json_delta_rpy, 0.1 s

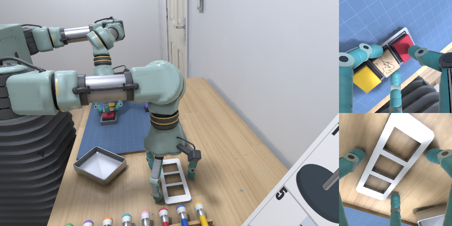R 640 -335 14, -1 0 -100, -98 -19 1, 99, tips 0 -58 147, 50 29 147, -50 29 146. L 424 -27 47, 8 -42 -91, 17 -89 42, 44, tips 0 30 146, 26 -15 147, -27 -15 146. Base. Camera 668 -758 412, -3 88 -47, 100 2 -3

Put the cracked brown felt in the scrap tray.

{"left": {"position": {"x": -0.6, "y": 0.8, "z": 0.5}, "grip": 0.19, "thumb": {"thumb_x": 0.0, "thumb_y": -3.4, "thumb_z": -1.1}, "index": {"index_x": -4.5, "index_y": 2.6, "index_z": -1.7}, "middle": {"middle_x": 4.8, "middle_y": 2.5, "middle_z": -1.7}}}
